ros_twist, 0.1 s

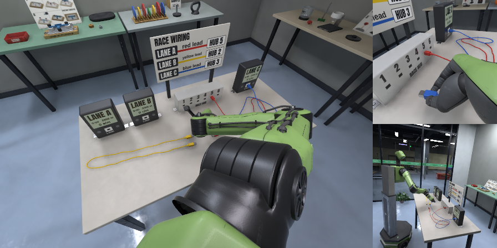R 353 -519 79, 58 -18 -79, -31 -95 -1, 2, tips 17 35 124, 16 58 125, 7 45 62, -10 43 55. Base. Head -54 52. Camera 94 -62 685, 36 -50 -78, -81 -58 0

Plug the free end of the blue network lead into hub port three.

twist: {linear: {x: -0.017, y: -0.129, z: 0.085}, angular: {x: -0.31, y: -0.02, z: -0.45}}
gripper: {position: 0.000}
thumb: {thumb_x: 0.000, thumb_y: 0.022, thumb_z: -0.011}
index: {index_x: 0.000, index_y: -0.019, index_z: -0.020}
middle: {middle_x: 0.000, middle_y: 0.000, middle_z: 0.000}
ring: {ring_x: 0.000, ring_y: 0.000, ring_z: 0.000}
cmd_vel: {linear: {x: 0.000, y: 0.000}, angular: {z: 0.00}}
head: {pan: 0.00, tilt: 0.00}
